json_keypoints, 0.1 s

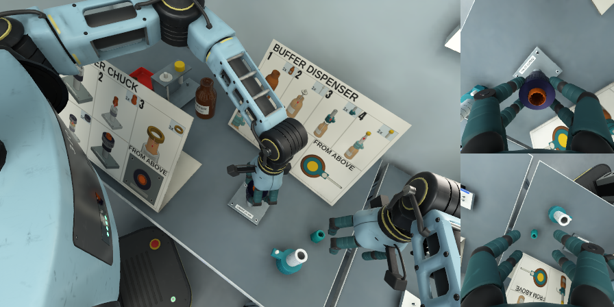R 518 -226 200, 0 0 -100, -83 56 0, 49, tips 19 -33 131, 19 32 131, -19 33 131, -19 -33 131. L 441 -22 103, 0 0 -100, 33 94 0, 34, tips 19 24 130, 19 -26 130, -19 -25 130, -19 24 130. Base. Camera 196 -196 695, 32 42 -85, 89 -44 12
{"right": {"points": [518.1, -225.8, 320.1, 546.9, -245.3, 200.2, 489.6, -206.6, 200.1], "thumb": [18.9, -32.9, 130.7], "index": [18.6, 32.4, 131.2], "middle": [-18.6, 32.6, 131.4], "ring": [-18.6, -32.8, 131.4]}, "left": {"points": [440.9, -21.8, 223.2, 450.1, 3.2, 103.1, 432.4, -47.6, 103.2], "thumb": [19.4, 24.4, 129.7], "index": [18.6, -25.6, 130.2], "middle": [-18.6, -24.6, 130.2], "ring": [-18.6, 24.2, 130.2]}, "base": [0.0, 0.0, 0.000]}

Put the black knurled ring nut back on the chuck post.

{"right": {"points": [518.8, -226.3, 319.8, 547.5, -245.8, 199.9, 490.2, -207.0, 199.8], "thumb": [18.9, -33.1, 130.9], "index": [18.6, 32.3, 131.3], "middle": [-18.6, 32.5, 131.4], "ring": [-18.6, -32.7, 131.5]}, "left": {"points": [442.1, -22.6, 219.6, 456.3, -9.2, 99.6, 426.6, -34.7, 99.6], "thumb": [18.2, 5.0, 123.3], "index": [18.6, 6.4, 116.3], "middle": [-18.6, 6.9, 116.4], "ring": [-17.6, -6.9, 116.2]}, "base": [0.0, 0.1, 0.000]}
